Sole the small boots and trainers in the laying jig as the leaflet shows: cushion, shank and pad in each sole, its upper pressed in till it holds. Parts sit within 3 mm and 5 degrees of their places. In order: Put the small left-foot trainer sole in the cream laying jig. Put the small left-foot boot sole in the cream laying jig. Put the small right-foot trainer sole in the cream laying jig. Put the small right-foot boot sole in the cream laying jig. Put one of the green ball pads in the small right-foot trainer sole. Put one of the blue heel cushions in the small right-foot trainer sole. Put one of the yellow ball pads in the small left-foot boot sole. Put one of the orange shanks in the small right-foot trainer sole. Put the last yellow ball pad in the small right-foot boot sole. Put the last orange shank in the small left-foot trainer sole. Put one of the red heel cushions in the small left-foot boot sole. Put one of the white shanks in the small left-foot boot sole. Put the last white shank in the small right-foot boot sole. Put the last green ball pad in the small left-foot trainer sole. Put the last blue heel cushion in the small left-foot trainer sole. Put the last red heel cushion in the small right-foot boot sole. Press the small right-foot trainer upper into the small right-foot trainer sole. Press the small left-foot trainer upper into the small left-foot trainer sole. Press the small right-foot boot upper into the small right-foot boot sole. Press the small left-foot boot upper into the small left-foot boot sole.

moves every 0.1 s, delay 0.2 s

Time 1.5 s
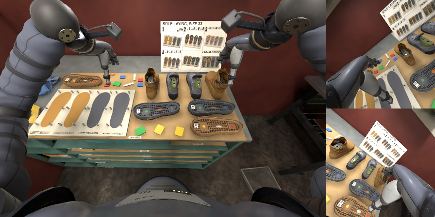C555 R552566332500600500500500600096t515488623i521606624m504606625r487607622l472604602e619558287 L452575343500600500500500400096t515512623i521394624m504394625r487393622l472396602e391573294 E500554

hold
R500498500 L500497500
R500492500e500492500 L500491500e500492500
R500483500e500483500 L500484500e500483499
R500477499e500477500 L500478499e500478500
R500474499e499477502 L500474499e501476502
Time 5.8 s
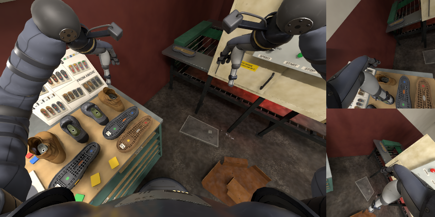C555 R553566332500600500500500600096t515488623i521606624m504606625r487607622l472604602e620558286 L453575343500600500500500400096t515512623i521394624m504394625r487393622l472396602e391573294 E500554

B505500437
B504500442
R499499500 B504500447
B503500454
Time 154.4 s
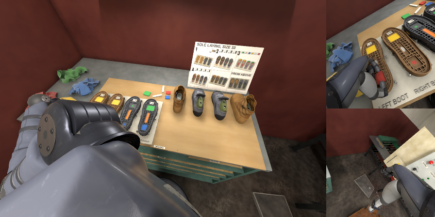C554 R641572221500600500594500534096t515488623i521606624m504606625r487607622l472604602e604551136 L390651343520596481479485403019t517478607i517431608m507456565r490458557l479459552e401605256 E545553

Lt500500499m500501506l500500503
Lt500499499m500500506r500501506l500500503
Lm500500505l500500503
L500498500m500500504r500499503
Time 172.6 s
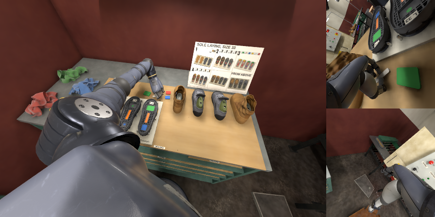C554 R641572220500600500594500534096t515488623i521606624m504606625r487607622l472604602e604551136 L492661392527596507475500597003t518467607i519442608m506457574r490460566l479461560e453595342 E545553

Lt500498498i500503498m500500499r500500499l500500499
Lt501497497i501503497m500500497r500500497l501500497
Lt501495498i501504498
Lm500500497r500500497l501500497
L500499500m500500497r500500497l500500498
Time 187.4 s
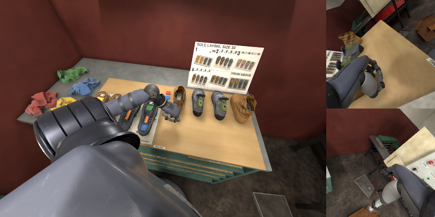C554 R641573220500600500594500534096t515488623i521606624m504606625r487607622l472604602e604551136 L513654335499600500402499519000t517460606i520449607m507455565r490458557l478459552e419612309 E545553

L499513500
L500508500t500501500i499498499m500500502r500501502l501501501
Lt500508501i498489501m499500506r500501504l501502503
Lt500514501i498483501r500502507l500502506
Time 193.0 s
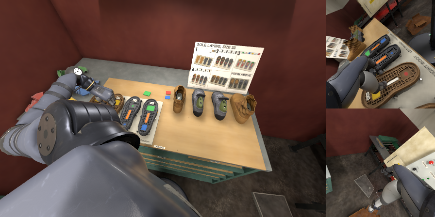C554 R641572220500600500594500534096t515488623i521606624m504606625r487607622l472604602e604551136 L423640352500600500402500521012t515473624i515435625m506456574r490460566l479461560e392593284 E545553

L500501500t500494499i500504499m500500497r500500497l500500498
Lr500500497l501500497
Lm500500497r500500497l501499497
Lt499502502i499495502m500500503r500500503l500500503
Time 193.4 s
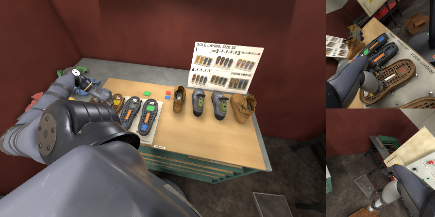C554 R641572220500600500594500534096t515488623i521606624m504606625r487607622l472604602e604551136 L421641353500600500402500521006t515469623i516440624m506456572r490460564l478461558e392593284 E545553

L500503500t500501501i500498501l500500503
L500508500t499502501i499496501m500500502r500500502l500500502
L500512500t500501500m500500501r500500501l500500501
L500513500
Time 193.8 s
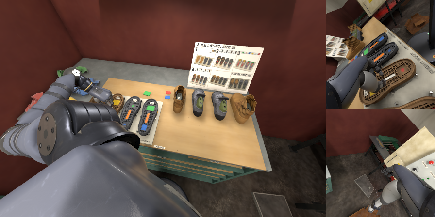C554 R641572220500600500594500534096t515488623i521606624m504606625r487607622l472604602e604551136 L421643353499600500402499521005t515468624i516439625m507457573r490460565l479461559e392593284 E545553

L500512500
L499510500
L500506500
Lt500496500i500503500
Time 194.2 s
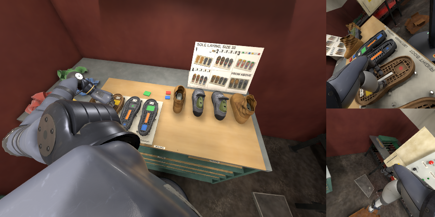C554 R641572220500600500594500534096t515488623i521606624m504606625r487607622l472604602e604551136 L421648353500600500402500521007t515469624i515438625m507457574r490460566l479461560e393595284 E545553

L499505500t500495500
Li500503500
Lt500493500i501505500
hold
Lt500492499i501506500
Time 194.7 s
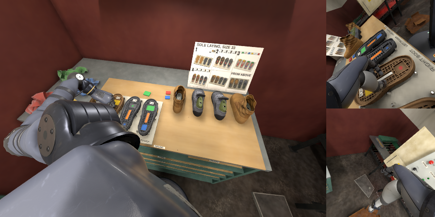C554 R641573221500600500594500534096t515488623i521606624m504606625r487607622l472604602e604551137 L421648353500600501402500521006t515469625i515439626m507457574r490460566l479461560e393595285 E545553

Lt500490498i501508499
Lt500490499i501509499
L497506500499500500500
Lt500499499
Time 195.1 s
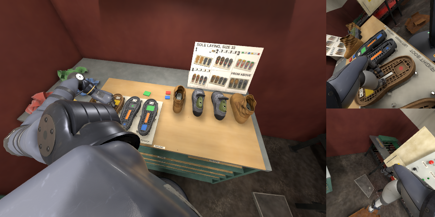C554 R641573221500600500594500534096t515488623i521606624m504606625r487607622l472604602e604551137 L421648353500600501402500521000t515462625i516442627m507457574r490460566l479461560e393595285 E545553

Lt501496497i502510496m500500499r500500499l500500499
R499499502 L497505500t501495497i502511496m500500497r500500497l501500497
L497503500t501493498i502513496
L497500500m500500497r500500497l501500497
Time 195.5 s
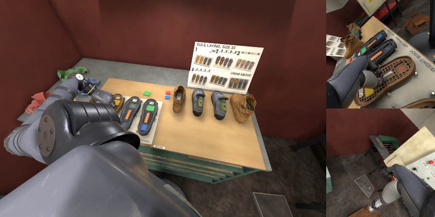C554 R641573221500600500594500534096t515488623i521606624m504606625r487607622l472604602e604551137 L421648353501600500402501521000t515459624i516443627m507457574r490460566l478461559e393595285 E545553

L497497500m500500497r500500497l500500498
L498495500m500500497r500500497l500500498
L500494500t501493498i502510497m500500497r500500497l500499498
L501492500m500500497l501499498e497494500
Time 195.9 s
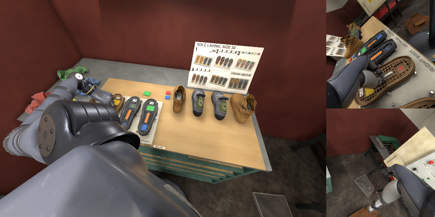C554 R641572221500600500594500534096t515488623i521606624m504606625r487607622l472604602e604551136 L421647352500600500402500521000t515458624i516448626m507456569r490460561l479461555e393594284 E545553

L500489499m500500497r500499498l500499498
L500488499t500491497m500500497r500499498l500499498
L500493499m500499498
Lm500499498r499499498l500499499
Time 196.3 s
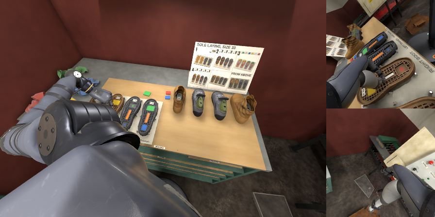C554 R641572221500600500594500534096t515488623i521606624m504606625r487607622l472604602e604551136 L421644352500600500402500521000t515459624i517449626m507456566r491460559l479460553e392593284 E545553

Ll500499499
Lr499499499
Lt501492497
L500503501500500499500t500495498i500505498m500500502r500500501l500501501
L500507502500500498500t500500499i499500499m500501507r500501506l501503503
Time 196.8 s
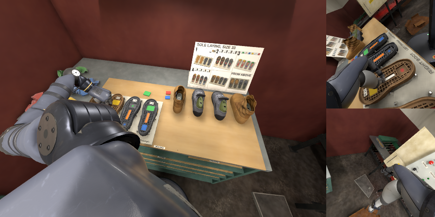C554 R641572221500600500594500534096t515488623i521606624m504606625r487607622l472604602e604551136 L421642352500600500402500521000t515459624i517449626m507455563r490458556l478458551e392592284 E545553

L501508502500500497500t500511501i498486501m500501507l501502507
L501507502t500513501i499486500m500500506
L500505501499500499500i499489500m500500505r500500502l500500504
R500500499 L500502500r500500502
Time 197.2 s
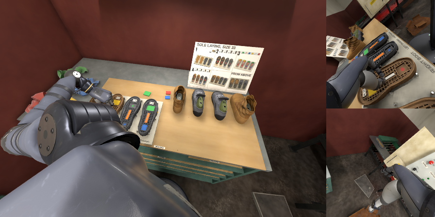C554 R641572221500600500594500534096t515488623i521606624m504606625r487607622l472604602e604551136 L421645353503600500402503521005t515467625i516438626m507456570r490459562l479461557e393594284 E545553

L500502500r500500502l500500501
L500505500r500500502
L499506500r500500502
L500506500l501500501
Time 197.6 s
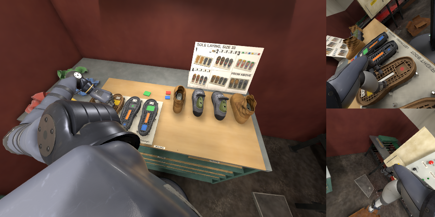C554 R641572220500600500594500534096t515488623i521606624m504606625r487607622l472604602e604551136 L421646353504600499402504521011t515472625i515434626m507456574r490459564l478461559e393594285 E545553

L500506500
L499506499
hold
L500506500t500501500
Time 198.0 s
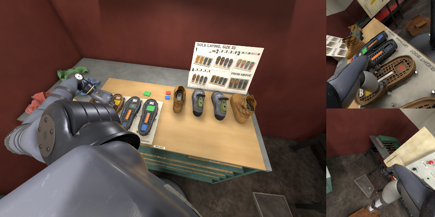C554 R641573220500600500594500534096t515488623i521606624m504606625r487607622l472604602e604551136 L421648353503600499402504521011t515472625i515434626m507456574r490459566l479461560e393595286 E545553

hold
L499506500500500499500
hold
hold
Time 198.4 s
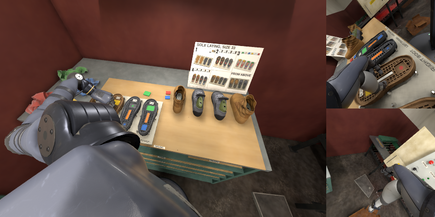C554 R641573220500600500594500534096t515488623i521606624m504606625r487607622l472604602e604551137 L421648353503600499402503521012t515472624i515434626m507456574r490459566l479461560e393595286 E545553

L500504500t500497500i500505500
L500502500i500504499l500500499
Lt501492498i501509497m500500497r500500497l500500497
Lt501490498i501508498
L501503499m500500497r500500497l501500497
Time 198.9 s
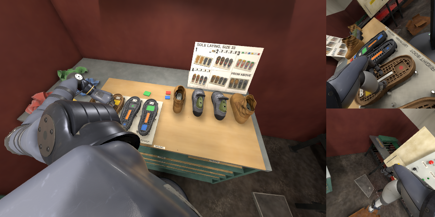C554 R641573220500600500594500534096t515488623i521606624m504606625r487607622l472604602e604551136 L421648353503600500402503521009t515471624i515439625m507456574r490459566l479461559e394595285 E545553

Lm500500497r500500497l501499498
Lt500495499i500502500m500500497l501499498
Lt500503501i499494502m499501504r500501503l500500502
Li499493502m500501504r500501503l500500502
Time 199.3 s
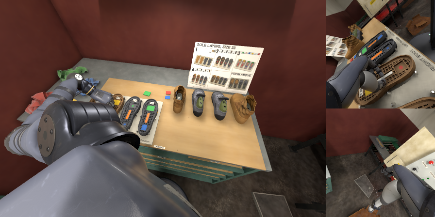C554 R641572220500600500594500534096t515488623i521606624m504606625r487607622l472604602e604551136 L421648353504600500402504521000t515465623i516445624m507456569r490459562l479460556e394595285 E545553

Lr500501503l500500502
Lt500504501m500499502r500500502l500500502
L500503500t500504502
L501504500t499504502r500499501
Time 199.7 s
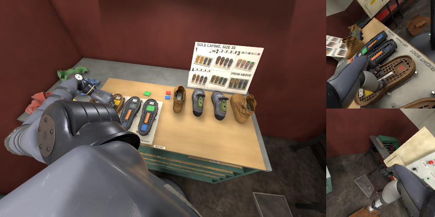C554 R641573220500600500594500534096t515488623i521606624m504606625r487607622l472604602e604551136 L421648353504600500402504521002t515466623i516440625m507457573r490460564l479460557e394595285 E545553

Lt499504502l500501501
Lt499504501
L499506500
hold
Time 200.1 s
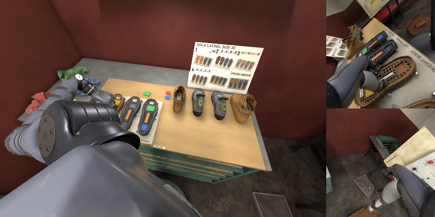C554 R641573221500600500594500534096t515488623i521606624m504606625r487607622l472604602e604551137 L421648353504600500402504521005t515467625i516439626m506456574r490460566l479461560e393595285 E545553

hold
Lt499495500i500506500
hold
Lt500494500i501506500
Lt500493499i501506499
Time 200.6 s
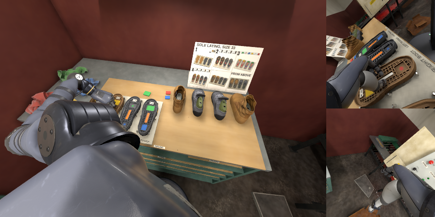C554 R641573221500600500594500534096t515488623i521606624m504606625r487607622l472604602e604551137 L421648353503600500402503521002t515466625i516441626m506456574r490460566l478461560e393595285 E545553

Lt500492499i501505499
Lt500495498i500503499
Lt501491497i501506498m500500498r500500498l501500498
Lt501490497i501506498m500500497r500500497l501500497
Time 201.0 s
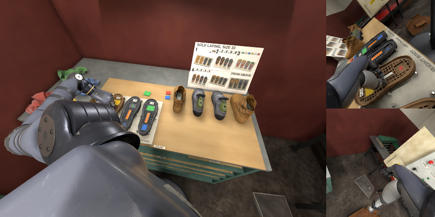C554 R641573220500600500594500534096t515488623i521606624m504606625r487607622l472604602e604551137 L421648353503600500402503521000t515464625i517448625m506456574r490460565l479461559e394595285 E545553

Li501506498m500500497r500500497
Lm500500497r500500497l500500497
Lm500500497r500500497
L501503500t500490497m500500497r500500497l500499498
L501497500m500500497r500499498l500499498
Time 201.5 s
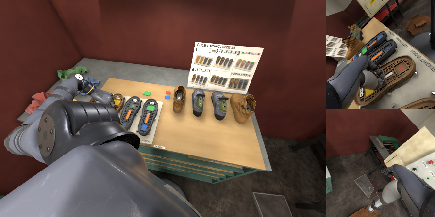C554 R641573220500600500594500534096t515488623i521606624m504606625r487607622l472604602e604551137 L421648353503600500402503521000t515464625i517449625m506456570r490460562l479461556e394595285 E545553

L501491500500500501500
L500488501501500505500i501505498m500500498r500499499l500499499
L499487501502500508500t501492497i501506497m500499498r500499498l500499499
R500500500 L499490501502500509500m500499497l500499498
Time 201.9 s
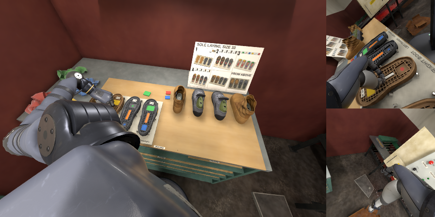C554 R641572220500600500594500534096t515488623i521606624m504606625r487607622l472604602e604551136 L422645353502600500402502521000t515460624i517449625m506456567r490459560l478460554e393594284 E545553

L499494501501500507500i501506498r500499498
Lm500500498
Lr499499498l500499499
hold
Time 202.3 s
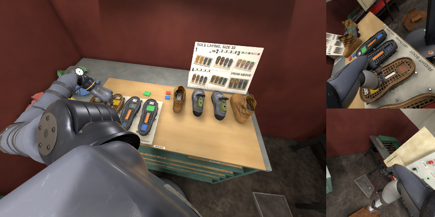C554 R641572221500600500594500534096t515488623i521606624m504606625r487607622l472604602e604551137 L421642354490600502403490521000t515459624i517449625m506455564r490458557l478459552e391591284 E545553

R500500499 L501500500
Lt501494499i501504499
Lt500506502i499489503m500500501r500500501
Lt500524504i498473504m500500502r500501502l501501501
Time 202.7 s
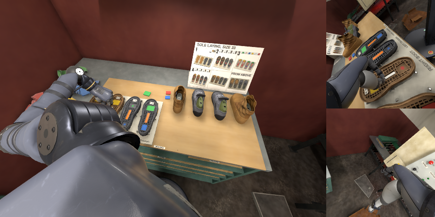C554 R641572221500600500594500534096t515488623i521606624m504606625r487607622l472604602e604551136 L421642354490600502403490521000t515460624i517449625m506455563r490457556l478458551e392591285 E545553

Lt499537502i498458501m500500507r500502506l500500503
Lt501538499i499460497r500501505l501501503
Lt500531495m500501504r500501507l500501504
Lt501519496i501486496m500501505l500501503
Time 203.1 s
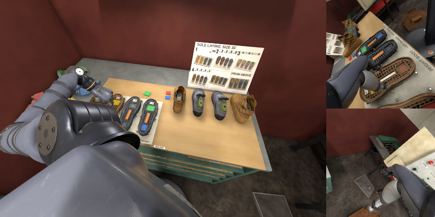C554 R641572221500600500594500534096t515488623i521606624m504606625r487607622l472604602e604551136 L421642354490600502403490521038t514488628i515414628m506455568r490459560l478458553e392591284 E545553

Ll500501502
Li500495498l500500502
Lr500500501
Lt500495501i500501500l501501503
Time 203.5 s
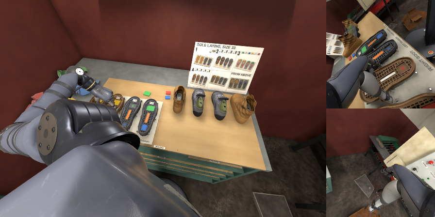C554 R641572221500600500594500534096t515488623i521606624m504606625r487607622l472604602e604551136 L421642354490600502403490521070t515512623i516398625m506457574r490460565l478460557e392591285 E545553

Lt500485501i500509500
Lt500484500i500510500
Lt500487495i500508498
Lt500490489i500510488
Lt500489484i500512482
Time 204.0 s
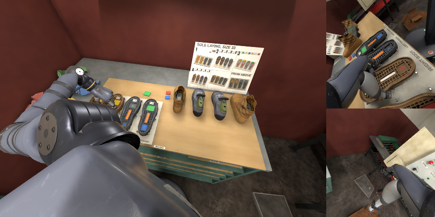C554 R641572221500600500594500534096t515488623i521606624m504606625r487607622l472604602e604551136 L421642354490600502403490521052t515499624i515408626m506456574r490460566l479461560e392591285 E545553

Lt501490487i501510485
Lt501487493i501509493
Li502510499
Lt501489499i502512500
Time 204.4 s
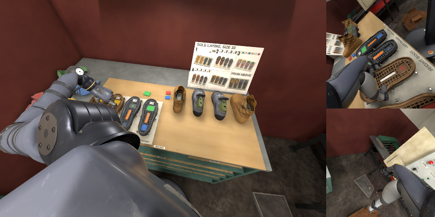C554 R641572221500600500594500534096t515488623i521606624m504606625r487607622l472604602e604551136 L421642354490600502403490521028t516483608i516423608m506456574r490460566l479461560e392591285 E545553

Li501507500
Li500505500
Lt500496500i500503500
Lt499505500i500503499r500500499l500500499
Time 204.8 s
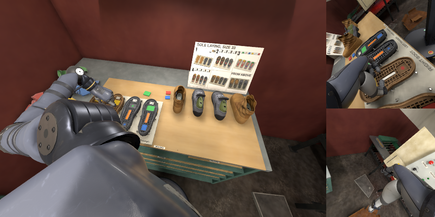C554 R641572221500600500594500534096t515488623i521606624m504606625r487607622l472604602e604551136 L421642354490600502403490521010t517471606i518435608m506456574r490460566l479461560e392591285 E545553

Lt500505500i500501500r501500500l501500500
Lt500501500l501500500
Lt501496499i501503499m500500499r500500499l500500499
Lt500499500i500501500l500500499
